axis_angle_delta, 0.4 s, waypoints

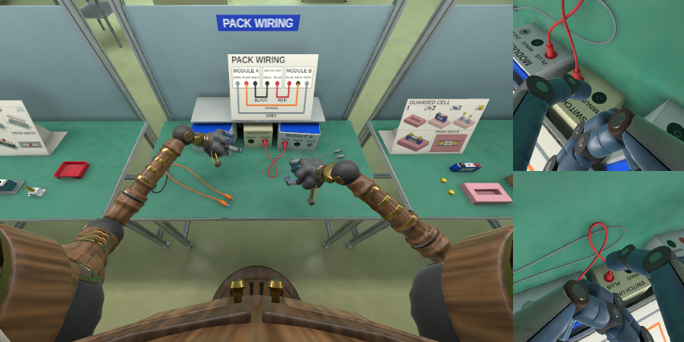R 573 -161 157, 48 42 -77, 57 52 64, 0, tips 0 35 115, 25 0 179, 0 -8 140, -25 0 179. L 729 103 147, 35 -63 -69, -71 30 -63, 0, tips 0 -35 115, 25 0 179, 0 8 140, -25 0 179. Base. Head 0 56. Camera 106 0 879, 56 0 -83, 0 -100 0

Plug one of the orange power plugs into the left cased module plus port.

right position: -1.5 9.9 -1.9; rotation: -0.23 0.24 0.94 6.4; thumb: 0.0 -0.1 0.6; index: 0.0 0.0 0.0; middle: 0.0 -0.8 -1.3; ring: 0.0 -0.1 0.0
left position: -2.6 6.4 1.0; rotation: -0.45 0.16 -0.88 18.4; thumb: 0.0 0.1 0.6; index: 0.1 0.1 -0.1; middle: 0.0 0.8 -1.2; ring: 0.0 0.0 0.0
base: 0.0 0.0 0.0
